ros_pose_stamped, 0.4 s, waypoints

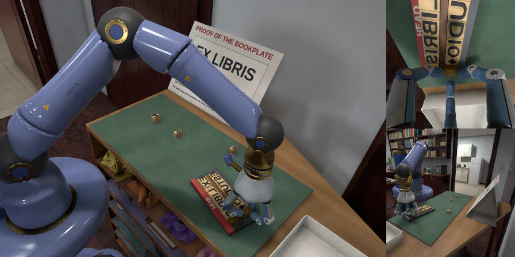R 445 -333 43, 0 -5 -100, 83 -55 3, 23, tips 0 -22 133, 18 11 133, -13 7 130. Base. Camera 55 -555 642, 51 59 -62, 77 -64 4
pose: {position: {x: 0.4452, y: -0.3329, z: 0.0435}, orientation: {x: 0.881, y: 0.473, z: -0.010, w: 0.022}}
gripper: {position: 0.0226}
thumb: {thumb_x: 0.0000, thumb_y: -0.0221, thumb_z: 0.1329}
index: {index_x: 0.0180, index_y: 0.0114, index_z: 0.1327}
middle: {middle_x: -0.0126, middle_y: 0.0072, middle_z: 0.1300}
base: {forward: 0.0000, left: 0.0000, turn_left: 0.000}

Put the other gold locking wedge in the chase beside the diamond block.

pose: {position: {x: 0.4458, y: -0.3323, z: 0.0358}, orientation: {x: 0.880, y: 0.473, z: -0.010, w: 0.022}}
gripper: {position: 0.0078}
thumb: {thumb_x: 0.0000, thumb_y: -0.0181, thumb_z: 0.1306}
index: {index_x: 0.0139, index_y: 0.0066, index_z: 0.1296}
middle: {middle_x: -0.0125, middle_y: 0.0071, middle_z: 0.1301}
base: {forward: 0.0001, left: 0.0000, turn_left: 0.000}
